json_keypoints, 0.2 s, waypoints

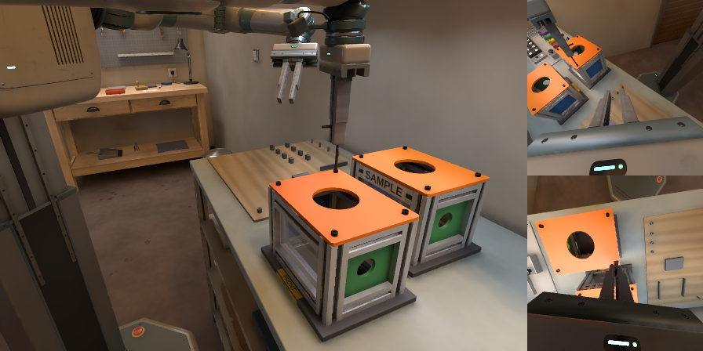R 623 166 246, 1 0 -100, -42 91 0, 4. L 463 384 281, 0 -71 -71, -100 0 0, 20. Base. Camera 671 -416 422, -30 86 -41, 95 32 -3
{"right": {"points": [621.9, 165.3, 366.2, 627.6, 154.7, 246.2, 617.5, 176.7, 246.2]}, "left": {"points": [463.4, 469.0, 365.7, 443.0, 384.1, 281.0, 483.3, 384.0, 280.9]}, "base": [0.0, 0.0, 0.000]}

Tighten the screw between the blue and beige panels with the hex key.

{"right": {"points": [621.8, 165.9, 364.0, 622.6, 155.9, 244.0, 622.2, 175.9, 244.0]}, "left": {"points": [463.5, 468.8, 365.9, 443.1, 384.1, 281.0, 483.4, 384.1, 280.9]}, "base": [0.1, 0.0, 0.000]}
